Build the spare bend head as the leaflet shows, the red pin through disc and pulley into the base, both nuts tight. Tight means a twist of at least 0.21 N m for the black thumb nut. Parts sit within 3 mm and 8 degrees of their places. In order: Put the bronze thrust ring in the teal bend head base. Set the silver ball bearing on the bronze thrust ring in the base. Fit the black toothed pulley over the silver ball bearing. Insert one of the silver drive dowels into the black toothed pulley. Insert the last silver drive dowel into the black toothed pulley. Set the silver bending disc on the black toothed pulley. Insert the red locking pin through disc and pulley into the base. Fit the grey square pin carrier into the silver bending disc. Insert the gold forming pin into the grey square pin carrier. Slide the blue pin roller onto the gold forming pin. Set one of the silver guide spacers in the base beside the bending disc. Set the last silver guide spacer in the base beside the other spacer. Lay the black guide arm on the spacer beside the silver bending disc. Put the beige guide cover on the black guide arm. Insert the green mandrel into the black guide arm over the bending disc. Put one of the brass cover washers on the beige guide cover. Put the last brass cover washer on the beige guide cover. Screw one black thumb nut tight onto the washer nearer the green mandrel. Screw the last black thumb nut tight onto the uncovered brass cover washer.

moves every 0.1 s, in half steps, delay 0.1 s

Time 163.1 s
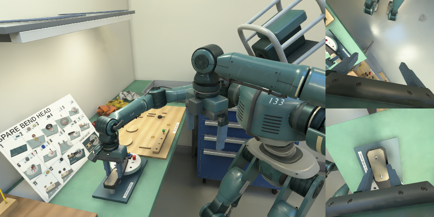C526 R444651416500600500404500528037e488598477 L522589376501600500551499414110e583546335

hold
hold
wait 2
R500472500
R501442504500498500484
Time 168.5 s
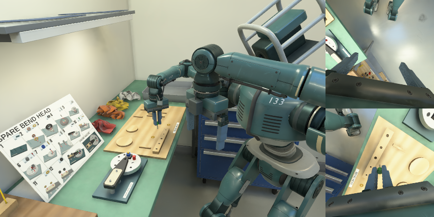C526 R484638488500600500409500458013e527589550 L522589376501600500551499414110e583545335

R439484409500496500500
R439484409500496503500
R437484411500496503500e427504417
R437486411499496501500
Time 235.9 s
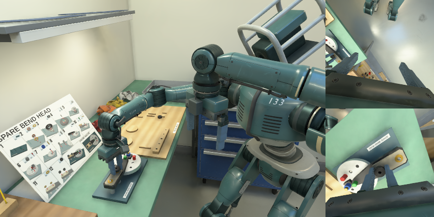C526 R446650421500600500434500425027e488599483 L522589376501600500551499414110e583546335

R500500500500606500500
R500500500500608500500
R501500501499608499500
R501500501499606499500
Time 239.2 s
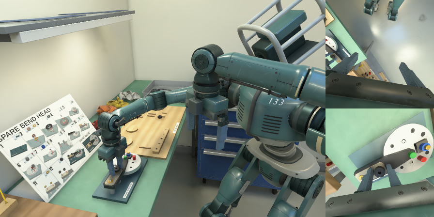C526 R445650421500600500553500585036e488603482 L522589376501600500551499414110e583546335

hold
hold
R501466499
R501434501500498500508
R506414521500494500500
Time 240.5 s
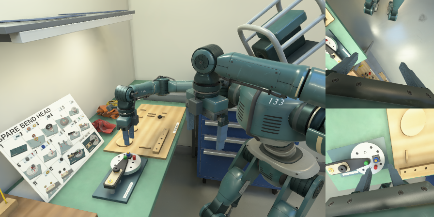C526 R457637454499600500525500597044e495599514 L522589376501600500551499414110e583546335

R537518609500472500500
R535516607499472499500
R535516607500472497500
R535516607501472499500
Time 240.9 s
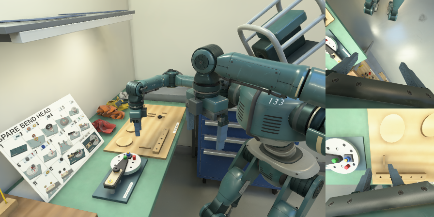C526 R465640477499600500504500600044e508596535 L522589376501600500551499414110e583546335

R537518606500472500500
R537518606500472500500
R535516607500472500500
R535516607501472499500
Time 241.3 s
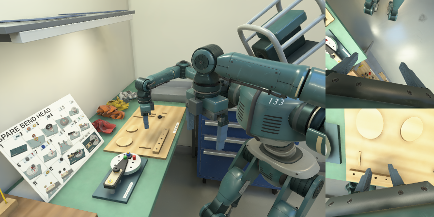C526 R473644499499600500484500599044e526588549 L522589376501600500551499414110e583546335

R535516607500472500500e585466532
R535516607500472500500e581472525
R534516606500472500500e579474519
R534516606500472500500e569476512
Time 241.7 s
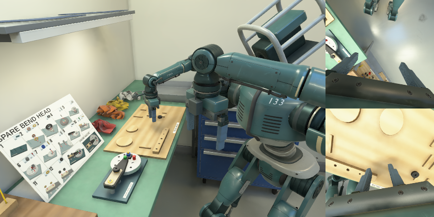C526 R480647522500600500465500594044e544581556 L522589376501600500551499414110e583546335

R534518606500472500500e566480509
R535516607500472500500e561484506
R534518603500474500500e549490503
R526530580501480501500e532500502
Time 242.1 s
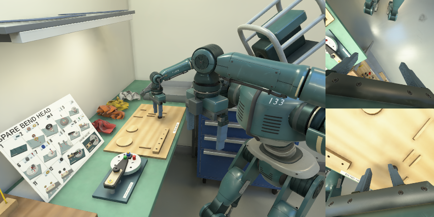C526 R488651544500600499447501585044e558576558 L522589376501600500551499414110e583546335

R516538551503486500500
R506528524
R503512509500496500500
hold
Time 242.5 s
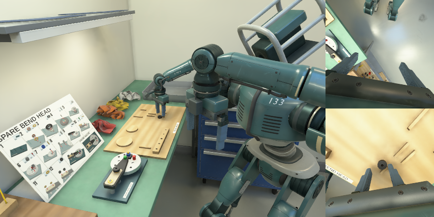C526 R491657553500600500440500580044e562577559 L522589376501600500551499414110e583546335

R500498500500500500500
hold
hold
hold
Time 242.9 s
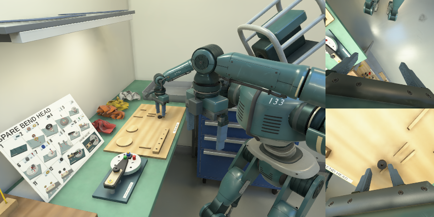C526 R492657553500600500439500580044e562577559 L522589376501600500551499414110e583546335

R491514503
R484526504
R487532504
R496528501503500500500
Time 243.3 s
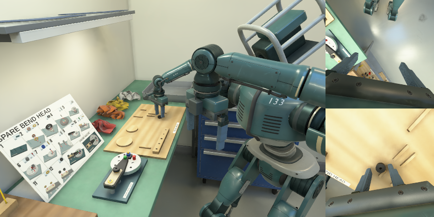C526 R489660554500600500439500579044e560577559 L522589376501600500551499414110e583546335

R500518500
hold
R500500500
R500498500499500501460
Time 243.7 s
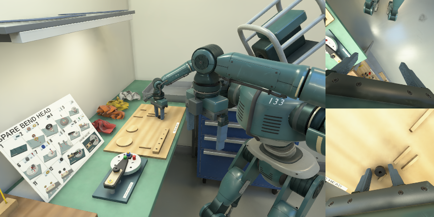C526 R489663554500600501439499579044e558578559 L522589376501600500551499414110e583546335

R500500500499500501460
R500500500500500500461
hold
hold
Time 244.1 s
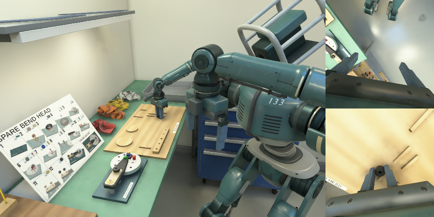C526 R489663554500600501439499580026e558578559 L522589376501600500551499414110e583546335

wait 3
R496470487500496500500
R491444470500494500500
R482446437500488500500
R473468407499480499500e465512498
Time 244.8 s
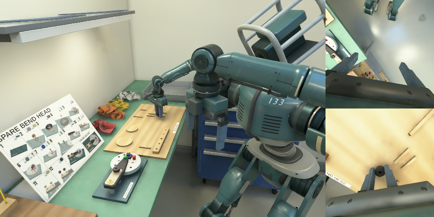C526 R488658551499600501438499578025e559577558 L522589376501600500551499414110e583546335

R468484390499476499500e449520496
R466488389500478500500e441522493
R469488389500478500500
R468488387500476500500
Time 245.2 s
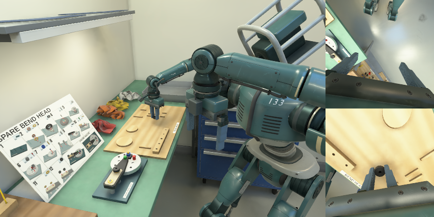C526 R482653531500600500427500568025e549580558 L522589376501600500551499414110e583546335

R468488390500476500500
R466488389500478500500
R466488389499478501500
R466488389499478501500
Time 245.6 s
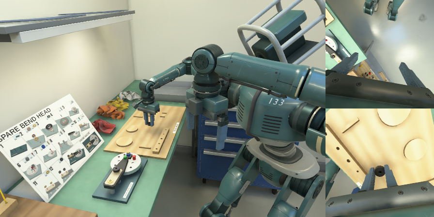C526 R475650507500600501416499555025e533586553 L522589376501600500551499414110e583546335

R466488392500478500500
R468488390500476500500
R466488389500476500500
R466486389499478501500e423524419
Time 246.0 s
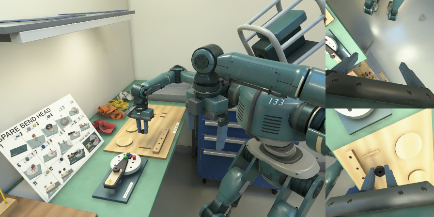C526 R467648484500600500409500540025e515594542 L522589376501600500551499414110e583546335

R465486390499478501500e430516415
R465486390499478501500
R466488389500478500500
R465488387500476500500
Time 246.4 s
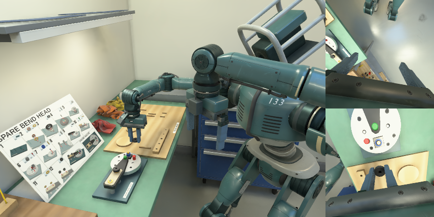C526 R460645461500600500403500525025e500599524 L522589376501600500551499414110e583546335

R465488387499476501500
R466488389499478501500
R466488389500478503500
R466488389500478503500
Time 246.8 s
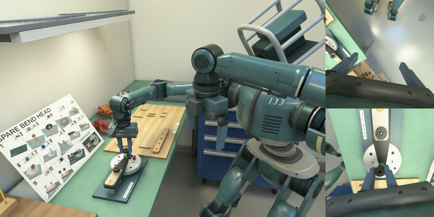C526 R452642438501600500400501509025e490600501 L522589376501600500551499414110e583546335

R465488387499476501500
R465492393499478501500
R473508416499482501500
R480524441500488503500
